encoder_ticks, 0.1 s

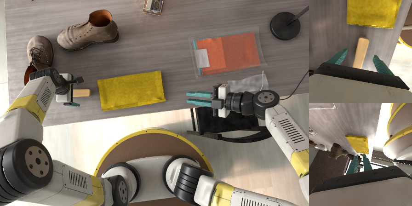R joints 117 26 87 134 27 54 -150, 397 -196 157, 28 79 -55, -90 1 -44, 18. L joints 7 20 -11 118 -8 40 73, 495 291 28, 0 0 -100, -99 10 0, 96. Camera 302 -43 942, 11 -1 -99, -13 -99 0
3374,2342,3040,3571,2358,2664,339,18,2122,2273,1922,3394,1959,2501,2879,96

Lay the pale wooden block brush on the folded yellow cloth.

3375,2342,3040,3571,2358,2664,339,18,2123,2276,1921,3396,1959,2494,2878,96
